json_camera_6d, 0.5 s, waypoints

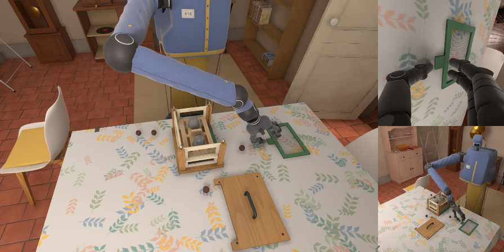R 393 58 967, 60 47 65, 78 -52 -36, 35, tips 0 -30 176, 15 28 178, -15 28 178. Base. Camera 785, 0 -68 -73
{"arm": {"position": [0.393, 0.058, 0.967], "rotation": [-0.167, -0.720, 0.674, 0.779, -0.516, -0.357], "gripper": 0.035, "thumb": [0.000, -0.030, 0.176], "index": [0.015, 0.028, 0.178], "middle": [-0.015, 0.028, 0.178]}, "base": [0.000, 0.000, 0.000]}

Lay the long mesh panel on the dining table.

{"arm": {"position": [0.380, 0.060, 0.965], "rotation": [-0.168, -0.720, 0.673, 0.780, -0.515, -0.357], "gripper": 0.034, "thumb": [0.000, -0.029, 0.176], "index": [0.015, 0.028, 0.178], "middle": [-0.015, 0.028, 0.178]}, "base": [0.000, 0.000, 0.000]}
